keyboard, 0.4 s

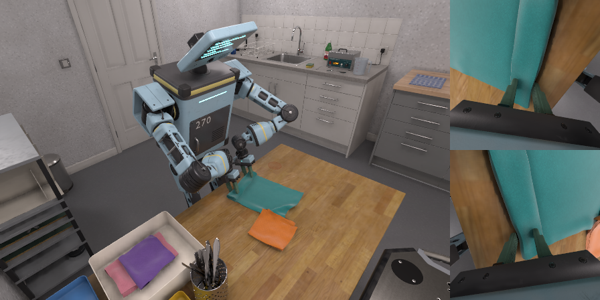R 9 882 969, 26 95 -18, 78 -32 -54, 33. L 96 882 1099, 25 95 -17, -78 30 54, 30. Base. Camera 1651, -2 54 84, 100 4 0

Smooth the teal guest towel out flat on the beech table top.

R> d2 r1 s2 l1 x8 L> d3 r1 s3 k1 l1 x8
